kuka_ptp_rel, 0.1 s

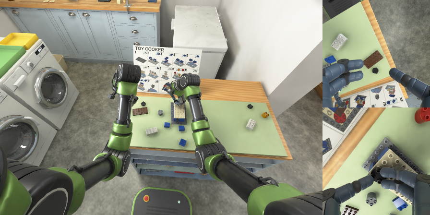R joints -15 27 82 21 -74 147, 649 -32 70, 1 -1 -100, -67 -75 0, 11, tips 0 -13 127, 12 15 130, -12 15 130. L joints -7 19 115 -40 -111 -134, 541 227 186, 0 0 -100, 49 87 0, 44, tips 0 31 129, 12 -30 130, -12 -30 131. Torso joints 679. Base. Camera 102 7 793, 56 5 -83, 9 -100 0

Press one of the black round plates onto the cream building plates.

R: PTP_REL {A1 -0.02, A2 -0.13, A3 0.47, A4 -0.01, A5 -0.08, A6 0.03}
R: GRIP(0.0)
L: GRIP(44.0)
